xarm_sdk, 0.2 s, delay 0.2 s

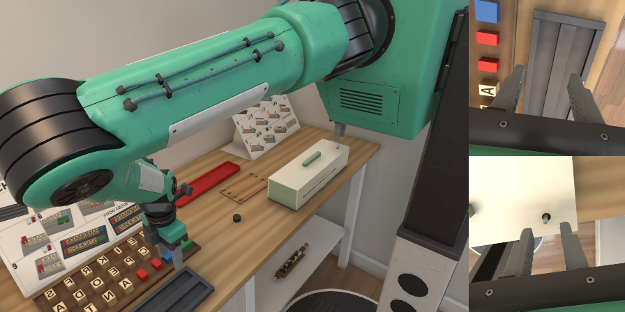R 289 -344 149, 0 0 -100, 1 -100 0, 30. L 330 445 115, -1 0 -100, -100 0 1, 50. Base. Camera -172 723 694, 61 -63 -49, -74 -67 -5
right.set_servo_cartesian([288.7, -344.0, 149.1, -180.0, 0.2, 0.5])
right.set_gripper_position(233)
left.set_servo_cartesian([329.7, 445.4, 115.2, 179.6, -0.1, -90.2])
left.set_gripper_position(384)
base.move(0.0, 0.0, 0.0)

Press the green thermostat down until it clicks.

right.set_servo_cartesian([287.4, -342.2, 126.7, -179.9, 0.2, 0.5])
left.set_servo_cartesian([329.8, 445.2, 115.2, 179.6, -0.1, -90.1])
base.move(0.0, -0.1, 0.0)
